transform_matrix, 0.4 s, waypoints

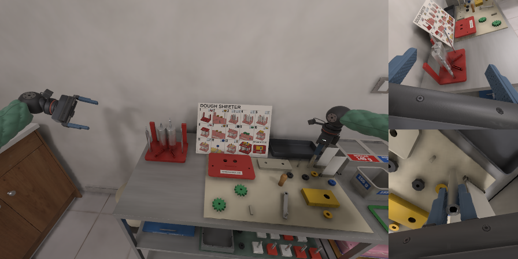R 627 -752 987, 0 1 -100, 55 -84 0, 17. L 848 296 1198, -11 -94 -31, -79 28 -55, 110. Base. Camera 149 -20 1569, 79 -16 -59, -20 -98 0
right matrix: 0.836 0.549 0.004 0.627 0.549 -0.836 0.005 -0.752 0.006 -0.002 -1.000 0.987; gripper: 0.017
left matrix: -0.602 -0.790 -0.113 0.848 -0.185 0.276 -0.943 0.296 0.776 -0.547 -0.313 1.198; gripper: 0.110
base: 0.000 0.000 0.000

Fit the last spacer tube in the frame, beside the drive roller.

right matrix: 0.836 0.549 -0.003 0.634 0.549 -0.836 0.005 -0.731 0.000 -0.005 -1.000 1.075; gripper: 0.000
left matrix: -0.602 -0.790 -0.113 0.847 -0.185 0.276 -0.943 0.297 0.777 -0.547 -0.312 1.198
base: 0.000 0.000 -0.001
